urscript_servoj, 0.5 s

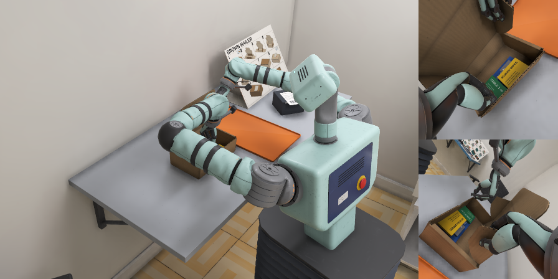R joints 86 43 -58 57 148 -90 -45, 615 -102 151, 4 16 -99, -12 98 15, 0, tips 13 32 103, 16 43 104, 5 45 103. L joints 104 43 -84 98 113 -94 113, 497 33 121, -38 -4 -92, -92 -10 38, 0, tips 12 -42 102, 18 -39 104, 5 -42 104. Torso joints 205. Base. Camera -446 940 1098, 59 -56 -59, -68 -73 0
servoj([1.4982, 0.7487, -1.0061, 0.9863, 2.5826, -1.5750, -0.7876]) # right
rq_move(255) # right
set_thumb([0.013, 0.032, 0.103]) # right
set_index([0.016, 0.043, 0.104]) # right
set_middle([0.005, 0.045, 0.103]) # right
servoj([1.8131, 0.7438, -1.4699, 1.7126, 1.9645, -1.6479, 1.9755]) # left
rq_move(255) # left
set_thumb([0.012, -0.042, 0.102]) # left
set_index([0.018, -0.039, 0.104]) # left
set_middle([0.005, -0.042, 0.104]) # left
set_torso([0.205])
set_base([0.000, 0.000, 0.0000])

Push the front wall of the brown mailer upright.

servoj([1.3017, 0.9605, -0.8688, 1.4405, 2.3748, -1.3398, -0.8280]) # right
rq_move(197) # right
set_thumb([0.013, 0.021, 0.103]) # right
set_index([0.016, 0.057, 0.104]) # right
set_middle([0.005, 0.057, 0.104]) # right
servoj([1.8457, 0.6761, -1.5749, 1.8861, 1.6169, -1.6585, 2.3213]) # left
rq_move(129) # left
set_thumb([0.013, -0.014, 0.105]) # left
set_index([0.018, -0.066, 0.106]) # left
set_middle([0.003, -0.066, 0.105]) # left
set_torso([0.206])
